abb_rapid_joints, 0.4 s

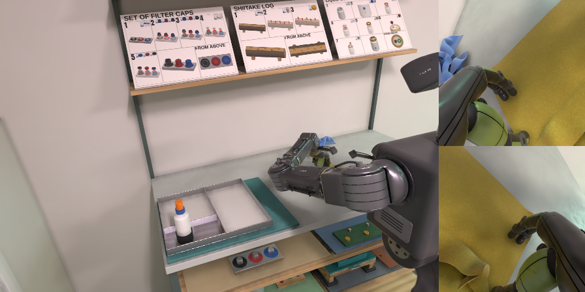R joints 66 41 -86 129 -142 114 -56, 392 -181 15, 0 0 -100, 72 -69 -1, 71, tips 15 4 124, 24 90 125, 6 90 125, -10 40 66, -21 39 60. L joints 68 12 -72 68 72 -57 -12, 565 -53 15, 0 1 -100, -47 88 1, 53, tips 15 -15 124, 23 -83 125, 6 -84 124, -9 -40 64, -21 -39 58. Torso joints 404. Base. Camera -406 671 699, 88 -23 -41, -28 -95 -9
T_ROB_R: MoveAbsJ [66.0,40.8,-86.5,128.8,-141.7,114.4,-56.4], vmax, fine, tool0;
T_ROB_R: g_MoveTo 71.1;
T_ROB_R: Set_thumb [15.2,3.6,124.4];
T_ROB_R: Set_index [23.8,89.7,125.4];
T_ROB_R: Set_middle [6.2,89.7,125.1];
T_ROB_R: Set_ring [-9.7,40.1,65.7];
T_ROB_R: Set_little [-21.4,39.1,59.6];
T_ROB_L: MoveAbsJ [68.2,12.0,-72.1,68.4,72.2,-57.4,-11.9], vmax, fine, tool0;
T_ROB_L: g_MoveTo 53.2;
T_ROB_L: Set_thumb [15.1,-15.5,124.3];
T_ROB_L: Set_index [23.4,-83.2,125.0];
T_ROB_L: Set_middle [6.3,-84.2,124.4];
T_ROB_L: Set_ring [-9.5,-40.5,63.7];
T_ROB_L: Set_little [-21.3,-39.3,57.9];
Set_torso [404.4];
Set_base [0.0,0.0,0.0];

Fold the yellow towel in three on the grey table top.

T_ROB_R: MoveAbsJ [66.1,40.8,-86.5,128.8,-141.7,114.3,-56.4], vmax, fine, tool0;
T_ROB_R: g_MoveTo 69.8;
T_ROB_R: Set_thumb [15.3,3.6,124.5];
T_ROB_R: Set_index [24.0,89.1,125.3];
T_ROB_R: Set_middle [5.4,86.9,125.6];
T_ROB_R: Set_ring [-9.7,40.1,65.4];
T_ROB_R: Set_little [-21.3,39.1,59.7];
T_ROB_L: MoveAbsJ [68.2,11.9,-72.1,68.2,72.3,-57.5,-12.0], vmax, fine, tool0;
T_ROB_L: g_MoveTo 67.0;
T_ROB_L: Set_thumb [15.1,-5.9,124.4];
T_ROB_L: Set_index [24.2,-87.8,125.3];
T_ROB_L: Set_middle [6.3,-87.4,125.7];
T_ROB_L: Set_ring [-9.5,-40.5,65.9];
T_ROB_L: Set_little [-21.2,-39.3,60.0];
